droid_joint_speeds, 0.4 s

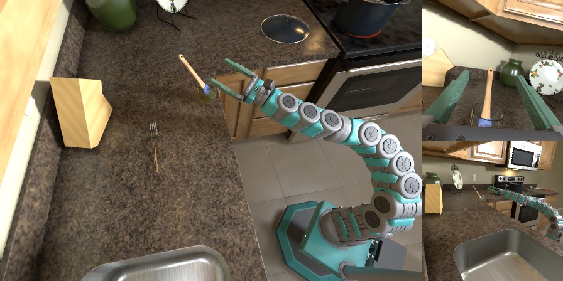R joints -39 -2 31 19 19 -7 84, 753 -16 1097, 96 10 25, 6 -99 15, 80. Torso joints 214. Camera 472 427 1575, 29 -39 -87, -82 -57 -2

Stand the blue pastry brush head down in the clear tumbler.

[0.10, -0.03, 0.01, 0.05, 0.02, -0.03, -0.04, 0.00, 0.000]
